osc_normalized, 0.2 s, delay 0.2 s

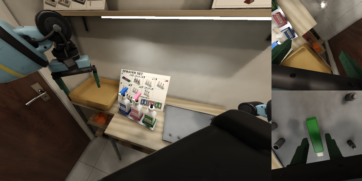R 157 -663 76, 0 0 -100, -77 64 0, 38. L 467 61 404, 0 0 -100, 0 100 0, 110. Base. Camera 111 -32 638, 71 -28 -65, -37 -93 0

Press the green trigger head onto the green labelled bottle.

[0.000, 0.000, 0.000, 0.000, 0.000, 0.000, 1.00, 0.000, 0.000, 0.000, 0.000, 0.000, 0.000, -1.00, 0.000, 0.000, 0.000]
